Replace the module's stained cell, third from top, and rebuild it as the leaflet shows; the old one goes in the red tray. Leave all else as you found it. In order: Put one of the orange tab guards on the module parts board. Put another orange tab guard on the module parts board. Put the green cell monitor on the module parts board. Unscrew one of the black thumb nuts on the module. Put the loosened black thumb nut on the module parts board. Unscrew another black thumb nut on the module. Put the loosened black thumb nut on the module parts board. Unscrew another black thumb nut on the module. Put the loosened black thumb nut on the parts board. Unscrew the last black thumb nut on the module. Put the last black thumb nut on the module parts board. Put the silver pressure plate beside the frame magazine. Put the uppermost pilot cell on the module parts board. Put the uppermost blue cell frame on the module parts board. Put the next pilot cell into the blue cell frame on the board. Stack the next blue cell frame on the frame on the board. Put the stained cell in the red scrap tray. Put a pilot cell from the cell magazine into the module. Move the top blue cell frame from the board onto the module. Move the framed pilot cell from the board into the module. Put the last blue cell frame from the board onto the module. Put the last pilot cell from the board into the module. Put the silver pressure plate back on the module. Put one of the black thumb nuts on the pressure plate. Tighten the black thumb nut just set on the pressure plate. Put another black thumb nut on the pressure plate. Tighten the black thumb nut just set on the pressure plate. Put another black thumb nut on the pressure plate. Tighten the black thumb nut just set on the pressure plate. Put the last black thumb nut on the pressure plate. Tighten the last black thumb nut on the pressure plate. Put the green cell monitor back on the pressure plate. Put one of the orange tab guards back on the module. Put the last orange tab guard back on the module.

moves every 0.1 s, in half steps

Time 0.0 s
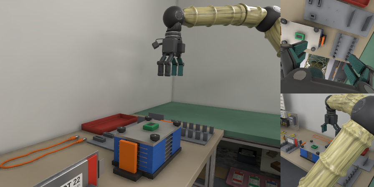C507 R532502445500600501555500583112e647435480

hold
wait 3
Re500492502
Re497488504
Re497486504
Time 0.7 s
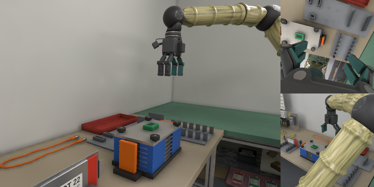C507 R532502445500600500555500583112e647433480

R500502498e497488504
Re497486504
Re497482504
Re495480505
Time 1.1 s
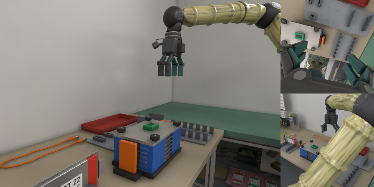C507 R532502445500600500555500583112e646430481

Re495480505
R500502500e495478505
Re494476507
Re493474507
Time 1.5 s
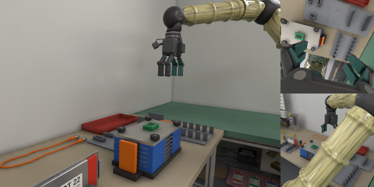C507 R532502445500600500555500583112e645425482

Re493472507
Re493470507
Re493470507
Re491470506
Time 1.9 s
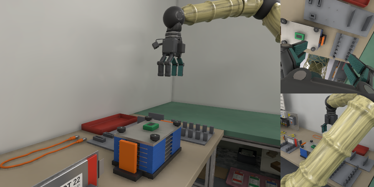C507 R532502445500600501555500583112e643419483

Re491468506
Re489466506
Re489466506
Re489466506
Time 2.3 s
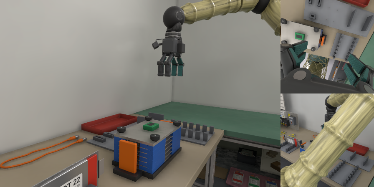C507 R532502445500600501555500583112e641412485

Re489468506
R500500498e489468506
Re487468505
Re487466505
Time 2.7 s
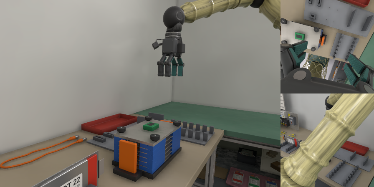C507 R532502445500600500555500583112e638404486

Re487466505
Re485468503
Re487470503
R502498498e487470503
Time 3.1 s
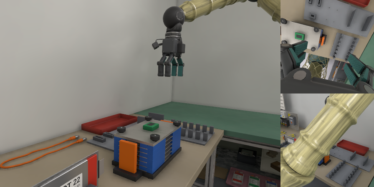C507 R532502445500600500555500584112e634398487

Re485470503
Re483470503
Re483470503
Re483470503
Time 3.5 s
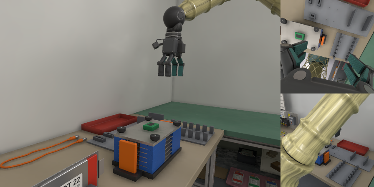C507 R532502445500600500555500583112e631391487

Re483472505
Re483472505
Re481470502
Re482468500
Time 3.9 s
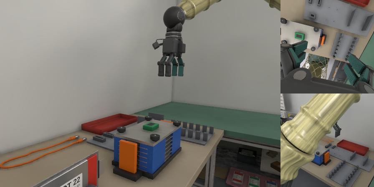C507 R532502445500600500555500583112e627384488

Re481470502
Re481472502
Re482472500
Re482474500
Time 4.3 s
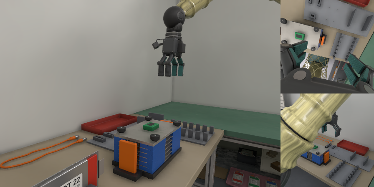C507 R532502445500600500555500583112e622378488

R502498498e481474502
Re483476503
R500498500e485480501
Re488484500
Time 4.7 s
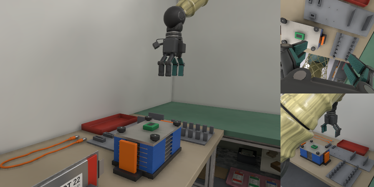C507 R532502445500600500555500583112e619373489

Re488484500
Re490486500
Re492488498
Re492490498
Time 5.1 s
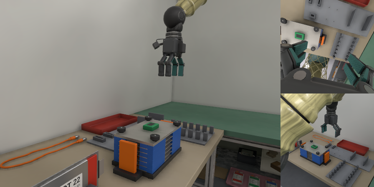C507 R532502445500600500555500584112e616370488

hold
R500498500e494492501
hold
hold
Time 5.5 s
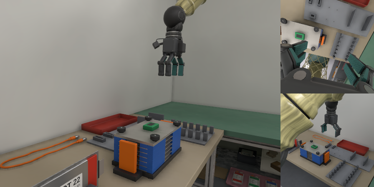C507 R532502445500600500555500584112e615369488

hold
hold
hold
B500500501
B500500507
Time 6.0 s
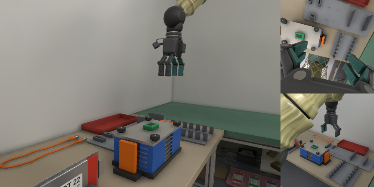C507 R532502445500600500555500584112e615369488

B500500517
B500500528
R497500495 B500500538
B500500547
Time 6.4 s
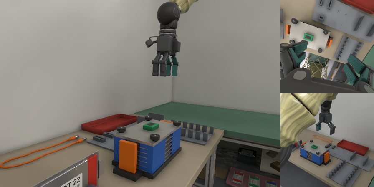C507 R523502432499600500547500589112e604369485

B500500555
R500498498 B500500563
B500500569
B500500574
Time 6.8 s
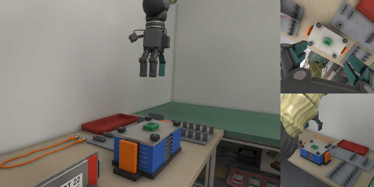C507 R511502408499600500531500595112e580369472

R498500498 B500500577
B500500580
B500500579
B500500578
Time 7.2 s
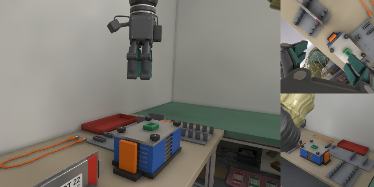C507 R500502367500600500505500600112e552369449

B500500574
B500500571
B500500564
B500500557
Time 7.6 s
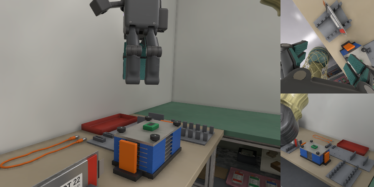C507 R500502333500600500484500599112e534369425

B500500551
B500500541
R502498502 B500500531
B500500521
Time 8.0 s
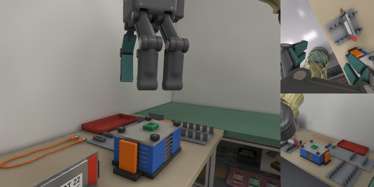C507 R503502316499600500473500596112e525369408

B500500510
R499500504 B494500502
B481500499
B466500499
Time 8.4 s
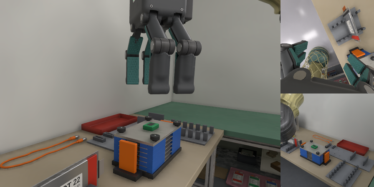C507 R506503315500600500472500596112e528369407

B455500499
B451500499
B454500499
B463500499
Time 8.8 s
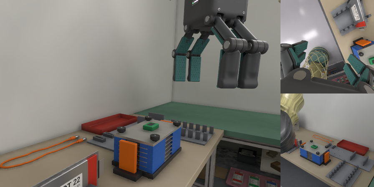C507 R527501321499600500472500596112e547369413

B478500499
B492500496
B499500487
B500500473
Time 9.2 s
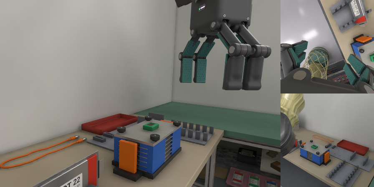C507 R530502325499600500474500596112e553368417

B500500460
R505496505 B500500448
B501500439
R500500502 B501500432
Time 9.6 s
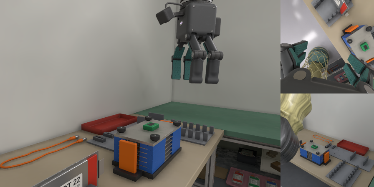C507 R528502350499600500488500599112e564369436

B501500428
B500500427
R502498500 B500500430
B500500435
